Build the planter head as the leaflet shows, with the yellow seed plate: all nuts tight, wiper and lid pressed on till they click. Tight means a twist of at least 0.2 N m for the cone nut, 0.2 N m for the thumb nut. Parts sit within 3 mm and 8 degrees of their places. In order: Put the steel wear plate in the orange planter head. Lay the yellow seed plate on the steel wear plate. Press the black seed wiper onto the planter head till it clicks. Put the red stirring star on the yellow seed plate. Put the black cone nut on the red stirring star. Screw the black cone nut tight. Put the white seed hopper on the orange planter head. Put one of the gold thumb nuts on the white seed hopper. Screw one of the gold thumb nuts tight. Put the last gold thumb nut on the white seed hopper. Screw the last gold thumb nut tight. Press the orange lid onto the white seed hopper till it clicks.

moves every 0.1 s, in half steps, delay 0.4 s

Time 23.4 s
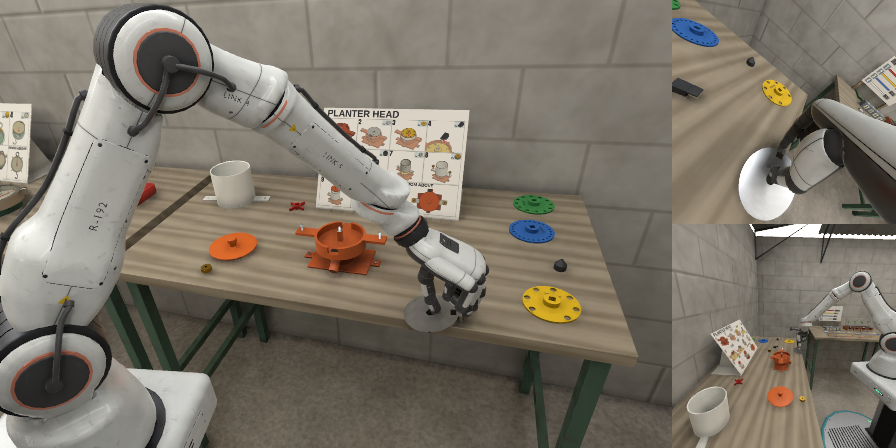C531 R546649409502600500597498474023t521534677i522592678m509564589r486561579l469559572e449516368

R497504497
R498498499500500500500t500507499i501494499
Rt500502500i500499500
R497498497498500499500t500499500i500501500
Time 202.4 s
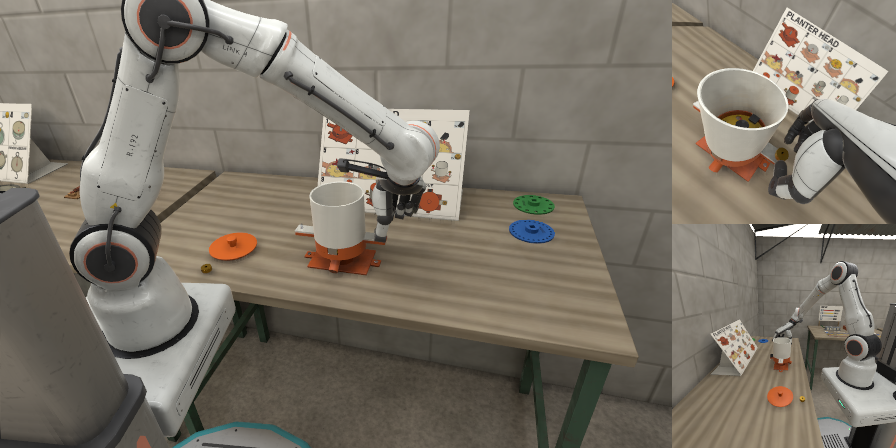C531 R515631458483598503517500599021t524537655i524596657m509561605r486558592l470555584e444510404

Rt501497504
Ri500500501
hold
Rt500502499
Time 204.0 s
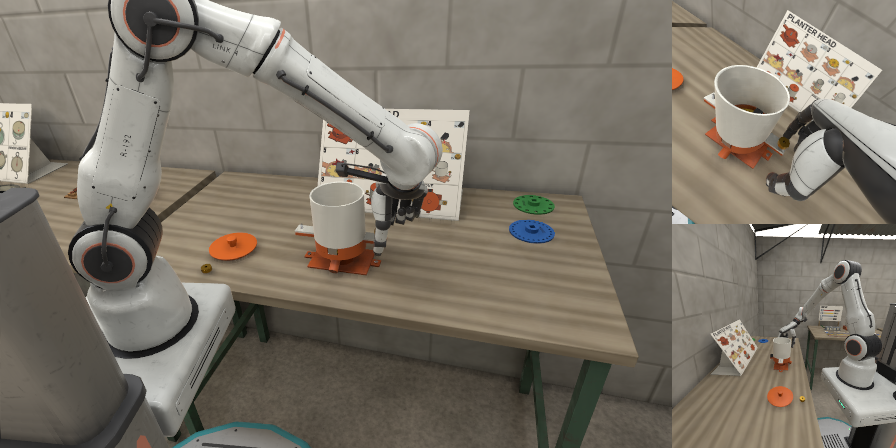C531 R515630450483598503517499599047t522521676i522618677m509561605r486557594l470556585e442508401

R484500479i503486499
R476500485t499500500i504486499
R473500493
R470500502i503496500
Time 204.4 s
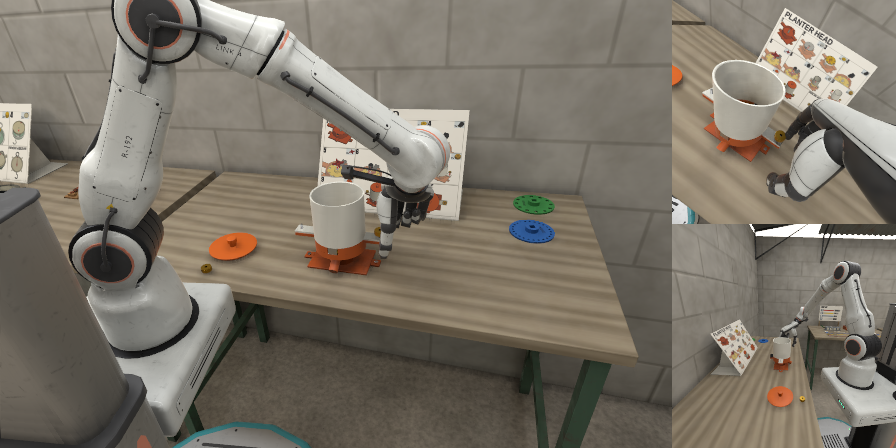C531 R517630446483599503518500598048t521521675i518618676m509561605r486557594l470556585e443509400

R476500508t501500500i502503501
R481502512t502500500i501506501
R486502516i500508502
R491500520i499510502
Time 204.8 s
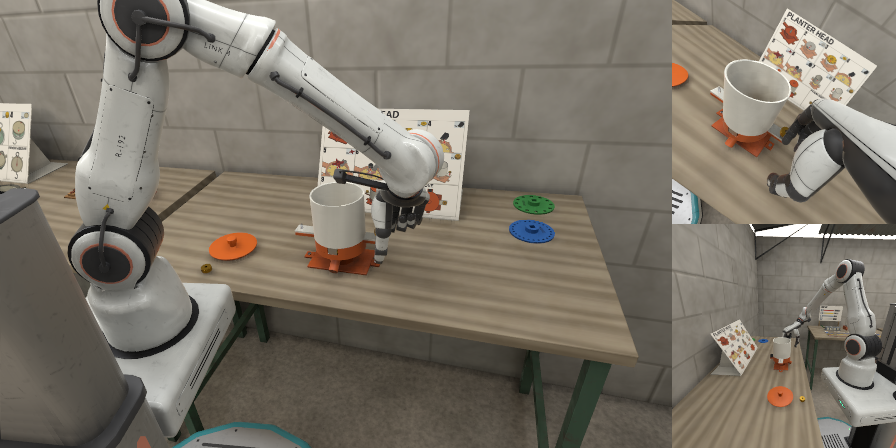C531 R514630443483599504518500598040t520521675i522602675m509561605r486557594l470556585e440507398

R496500522i499513502
R505500523i498515501
R512500521i497516501
R518500515i497513500
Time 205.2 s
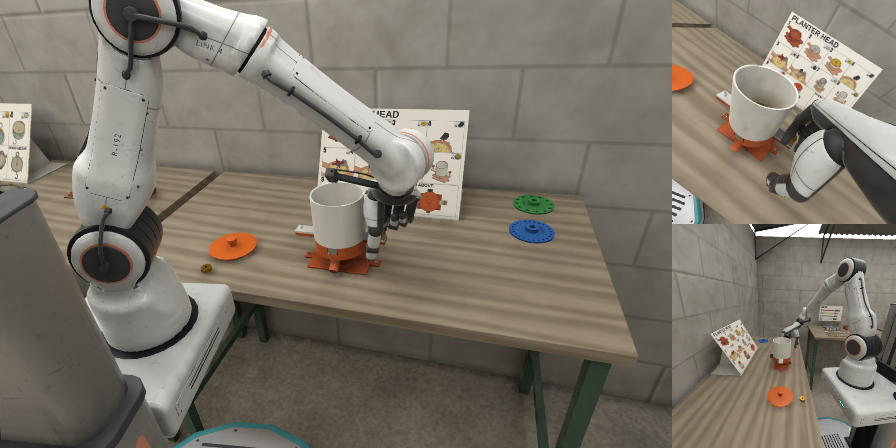C531 R510630445483598503517500599039t522521675i524601675m509561605r486557594l470556585e438507399

R523498508i497507500
R522498504i498501500
R518498496i499498500
R514500490i500495500
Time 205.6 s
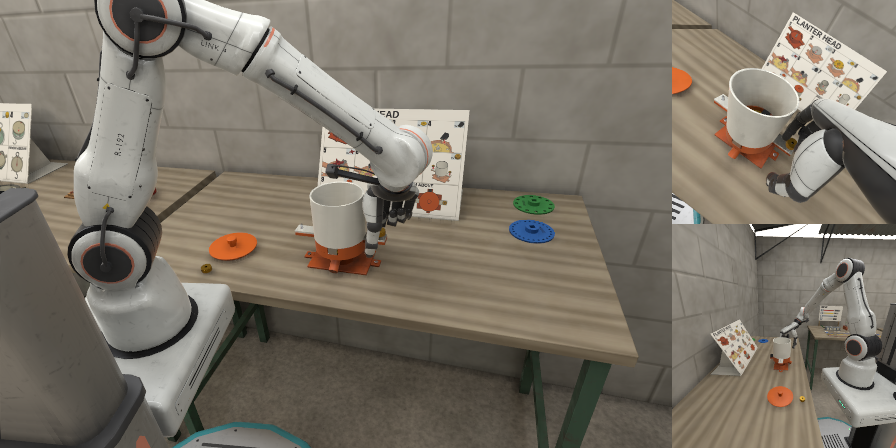C531 R511630449483598503516500599046t522521675i523616677m509561605r486557594l470556585e439507400

R511498487t499500500i501493499
R507498481t498500500i501491499
R499498478i501490499
R491498478i502488500
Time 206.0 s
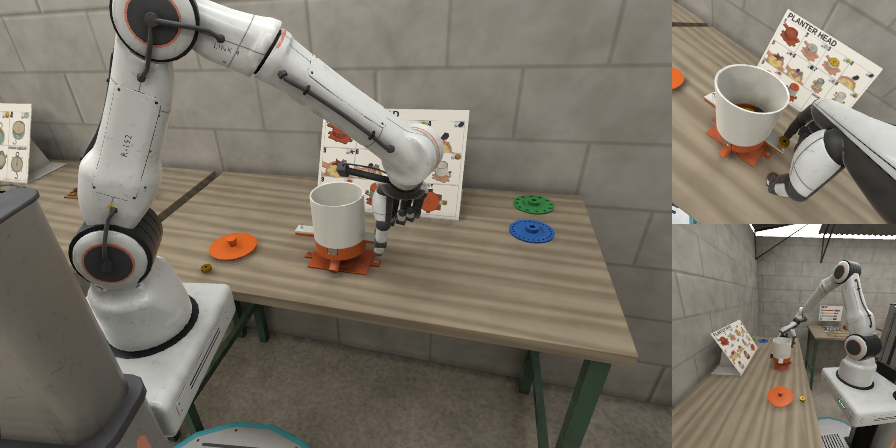C531 R515630449483598503517500599049t522521675i520620677m509561605r486557594l470556585e442508401

R483500481i503487500
R476500485i504485500
R470500489i505486500
R468502499i504492500
